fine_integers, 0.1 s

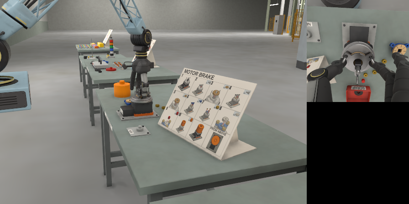R 705 180 126, 0 0 -100, 13 99 0, 65, tips 0 -45 176, 30 104 172, 0 43 178, -30 105 172. Base. Camera 186 -1097 472, 40 87 -28, 91 -42 0
70470,18015,12618,2041,31341,-60,6487,0,-4501,17589,3034,10358,17169,0,4316,17814,-3034,10465,17176,0,0,0

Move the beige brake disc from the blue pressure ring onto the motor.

70478,18018,12624,2039,31339,-63,6845,0,-4733,17587,3034,12158,15969,0,4455,17817,-3034,11965,16176,-5,0,1
